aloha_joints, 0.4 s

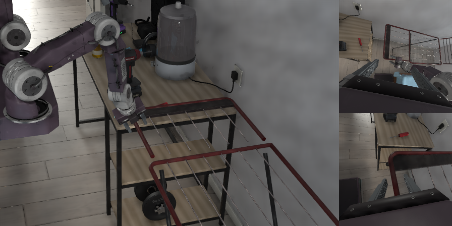R joints -18 62 111 141 29 -38, 472 31 884, 36 44 -82, 91 0 40, 55. L joints 5 -13 97 19 74 167, 378 132 1353, 39 -28 -88, -17 -96 24, 110. Torso joints 771. Camera -30 -1735 2026, 29 81 -51, 95 -31 4
[0.082, -0.231, 1.698, 0.333, 1.292, 2.908, 1.00, -0.318, 1.074, 1.942, 2.466, 0.503, -0.658, 0.50, 0.771]

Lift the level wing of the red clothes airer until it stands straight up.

[0.084, -0.230, 1.698, 0.335, 1.293, 2.907, 1.00, -0.319, 1.078, 1.942, 2.476, 0.508, -0.668, 0.50, 0.771]
